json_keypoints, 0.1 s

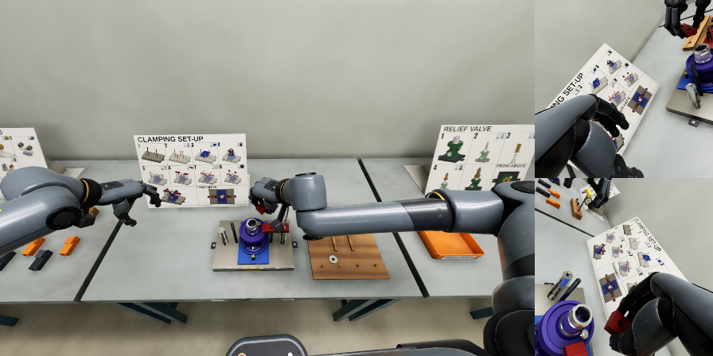R 478 -15 191, 16 3 -99, 70 70 13, 22, tips 17 28 124, 25 67 125, 6 66 125, -14 43 56. L 459 320 223, 0 0 -100, -85 53 0, 57, tips 17 -10 124, 27 -84 125, 6 -84 125, -13 -40 67. Base. Head -4 47. Camera 130 -5 689, 68 -4 -73, -6 -100 0
{"right": {"points": [458.9, -18.9, 309.5, 462.7, -29.7, 188.2, 492.4, -0.4, 193.8], "thumb": [17.2, 27.7, 123.5], "index": [25.3, 66.6, 124.5], "middle": [5.6, 66.2, 124.7], "ring": [-13.6, 43.0, 56.2]}, "left": {"points": [459.4, 320.4, 342.6, 426.2, 340.7, 222.7, 492.0, 300.1, 222.6], "thumb": [16.6, -9.9, 123.8], "index": [26.9, -83.7, 124.8], "middle": [5.6, -83.7, 124.8], "ring": [-13.1, -39.9, 66.7]}, "base": [0.0, 0.0, 0.000], "head": [-0.064, 0.819]}

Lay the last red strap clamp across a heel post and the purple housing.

{"right": {"points": [447.4, 14.1, 312.9, 457.2, 7.8, 192.7, 480.6, 20.9, 197.0], "thumb": [20.3, 53.0, 115.3], "index": [24.4, 54.1, 121.3], "middle": [5.6, 53.0, 118.9], "ring": [-13.5, 43.1, 56.1]}, "left": {"points": [459.3, 320.6, 342.6, 426.1, 340.8, 222.7, 491.8, 300.2, 222.5], "thumb": [16.7, -9.4, 123.8], "index": [26.8, -83.9, 124.8], "middle": [5.6, -84.2, 124.8], "ring": [-13.1, -39.9, 66.8]}, "head": [-0.065, 0.819]}
